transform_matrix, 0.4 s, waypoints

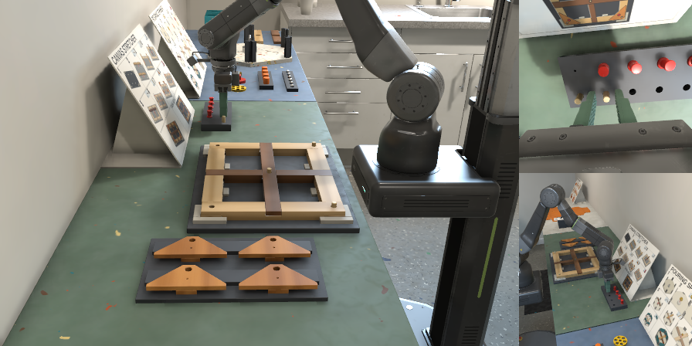R 519 -285 890, 0 0 -100, 0 -100 0, 28. Base. Camera 468 1238 1396, -3 -91 -42, -100 3 2
matrix: 1.000 0.003 0.002 0.519 0.003 -1.000 0.000 -0.285 0.002 0.000 -1.000 0.890; gripper: 0.028
base: 0.000 0.000 0.000

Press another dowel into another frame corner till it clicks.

matrix: 1.000 0.003 0.001 0.519 0.003 -1.000 0.001 -0.285 0.001 -0.001 -1.000 0.890; gripper: 0.000
